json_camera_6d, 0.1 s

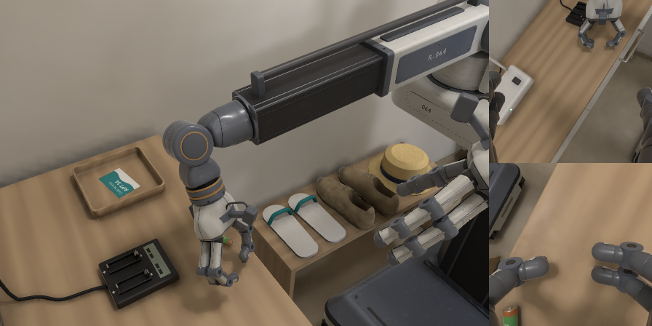R -12 184 754, 31 89 35, -48 46 -75, 36, tips 0 -27 129, 12 26 130, -12 26 130. L 180 57 502, -70 49 52, 40 -33 85, 126, tips 0 75 145, 12 -74 147, -12 -74 147. Camera 662, 0 -77 -64
{"right": {"position": [-0.012, 0.184, 0.754], "rotation": [0.823, -0.065, -0.564, -0.477, 0.460, -0.749], "gripper": 0.036, "thumb": [0.000, -0.027, 0.129], "index": [0.012, 0.026, 0.130], "middle": [-0.012, 0.026, 0.130]}, "left": {"position": [0.180, 0.057, 0.502], "rotation": [-0.591, -0.806, -0.036, 0.401, -0.332, 0.854], "gripper": 0.126, "thumb": [0.000, 0.075, 0.145], "index": [0.012, -0.074, 0.147], "middle": [-0.012, -0.074, 0.147]}}

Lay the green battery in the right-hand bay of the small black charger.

{"right": {"position": [-0.015, 0.177, 0.759], "rotation": [0.830, -0.059, -0.555, -0.475, 0.447, -0.758], "gripper": 0.036, "thumb": [0.000, -0.028, 0.129], "index": [0.012, 0.026, 0.131], "middle": [-0.012, 0.026, 0.131]}, "left": {"position": [0.180, 0.057, 0.502], "rotation": [-0.591, -0.806, -0.036, 0.400, -0.332, 0.854], "gripper": 0.126, "thumb": [0.000, 0.075, 0.145], "index": [0.012, -0.074, 0.147], "middle": [-0.012, -0.074, 0.147]}}
